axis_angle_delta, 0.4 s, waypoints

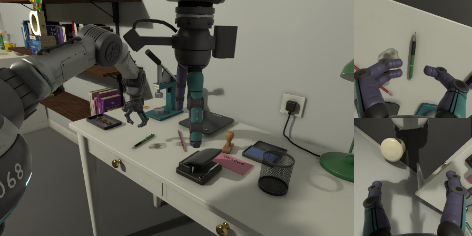R 326 7 337, 0 0 -100, 0 100 0, 83, tips 0 -50 96, 8 49 97, -8 49 97. L 213 552 84, 0 0 -100, -82 57 0, 25, tips 0 19 84, 8 -18 85, -8 -18 85. Camera 290 -248 441, 8 92 -38, 100 -7 3

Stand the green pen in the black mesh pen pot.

right position: 0.0 0.0 0.0
left position: 0.0 0.0 -8.5; rotation: -0.02 0.07 -1.00 1.0; thumb: 0.0 0.1 0.0; index: 0.0 0.0 0.0; middle: 0.0 0.0 0.0
